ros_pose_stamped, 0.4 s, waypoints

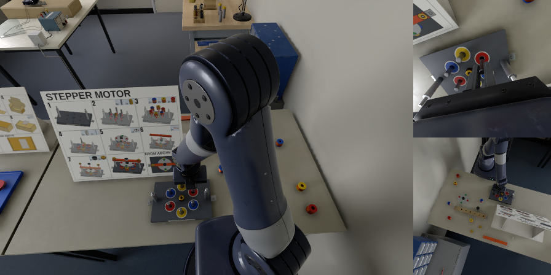R 299 187 76, -1 -1 -100, 0 -100 1, 11. Base. Head -3 53. Camera 15 150 758, 60 -4 -80, -6 -100 0
pose: {position: {x: 0.2985, y: 0.1872, z: 0.0760}, orientation: {x: 1.000, y: -0.001, z: -0.003, w: 0.004}}
gripper: {position: 0.0106}
base: {forward: 0.0000, left: 0.0000, turn_left: 0.000}
head: {pan: -0.061, tilt: 0.924}

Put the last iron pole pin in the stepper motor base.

pose: {position: {x: 0.2981, y: 0.1869, z: 0.0606}, orientation: {x: 1.000, y: 0.000, z: 0.000, w: 0.000}}
gripper: {position: 0.0009}
base: {forward: 0.0000, left: -0.0001, turn_left: 0.001}
head: {pan: -0.059, tilt: 0.924}
